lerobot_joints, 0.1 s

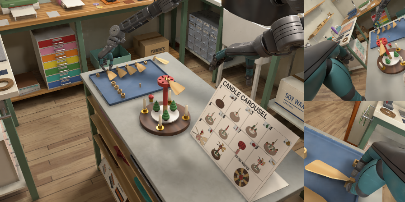R joints 24 46 -30 31 113 -39 -59, 498 -588 40, 0 22 -98, 100 0 0, 8, tips 15 31 124, 15 63 125, 7 44 74, -10 40 66. L joints 43 103 -48 120 137 -53 -62, 400 344 461, 7 -16 -98, -40 90 -18, 96, tips 15 12 123, 21 -106 124, 4 -106 125, -13 -107 122. Torso joints 687. Base. Camera 1013 968 956, -38 -72 -58, -88 47 -1
{"right_j1.pos": 23.7, "right_j2.pos": 46.1, "right_j3.pos": -29.8, "right_j4.pos": 31.2, "right_j5.pos": 112.6, "right_j6.pos": -39.5, "right_j7.pos": -59.2, "right_grip.pos": 8, "right_thumb_x.pos": 15.2, "right_thumb_y.pos": 30.6, "right_thumb_z.pos": 124.3, "right_index_x.pos": 15.4, "right_index_y.pos": 63.5, "right_index_z.pos": 125.3, "right_middle_x.pos": 6.6, "right_middle_y.pos": 43.7, "right_middle_z.pos": 73.7, "right_ring_x.pos": -9.8, "right_ring_y.pos": 40.3, "right_ring_z.pos": 65.7, "left_j1.pos": 43.0, "left_j2.pos": 102.8, "left_j3.pos": -47.7, "left_j4.pos": 120.3, "left_j5.pos": 137.0, "left_j6.pos": -52.7, "left_j7.pos": -62.4, "left_grip.pos": 100, "left_thumb_x.pos": 15.1, "left_thumb_y.pos": 12.0, "left_thumb_z.pos": 123.1, "left_index_x.pos": 21.1, "left_index_y.pos": -105.7, "left_index_z.pos": 124.2, "left_middle_x.pos": 4.0, "left_middle_y.pos": -106.2, "left_middle_z.pos": 125.3, "left_ring_x.pos": -12.5, "left_ring_y.pos": -106.9, "left_ring_z.pos": 121.5, "t1.pos": 686.5, "forward.pos": 0.0, "left.pos": 0.0, "turn_left.pos": 0.0}

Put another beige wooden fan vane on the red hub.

{"right_j1.pos": 24.2, "right_j2.pos": 45.5, "right_j3.pos": -29.6, "right_j4.pos": 30.0, "right_j5.pos": 112.5, "right_j6.pos": -39.6, "right_j7.pos": -60.1, "right_grip.pos": 1, "right_thumb_x.pos": 15.2, "right_thumb_y.pos": 34.9, "right_thumb_z.pos": 124.3, "right_index_x.pos": 16.2, "right_index_y.pos": 60.0, "right_index_z.pos": 125.2, "right_middle_x.pos": 6.5, "right_middle_y.pos": 43.7, "right_middle_z.pos": 73.9, "right_ring_x.pos": -9.7, "right_ring_y.pos": 40.3, "right_ring_z.pos": 65.8, "left_j1.pos": 43.0, "left_j2.pos": 102.8, "left_j3.pos": -47.7, "left_j4.pos": 120.3, "left_j5.pos": 137.0, "left_j6.pos": -52.7, "left_j7.pos": -62.4, "left_grip.pos": 100, "left_thumb_x.pos": 15.0, "left_thumb_y.pos": 12.0, "left_thumb_z.pos": 123.1, "left_index_x.pos": 21.1, "left_index_y.pos": -105.6, "left_index_z.pos": 124.2, "left_middle_x.pos": 4.0, "left_middle_y.pos": -106.2, "left_middle_z.pos": 125.3, "left_ring_x.pos": -12.6, "left_ring_y.pos": -106.9, "left_ring_z.pos": 121.5, "t1.pos": 686.5, "forward.pos": -0.2, "left.pos": 0.0, "turn_left.pos": 0.0}
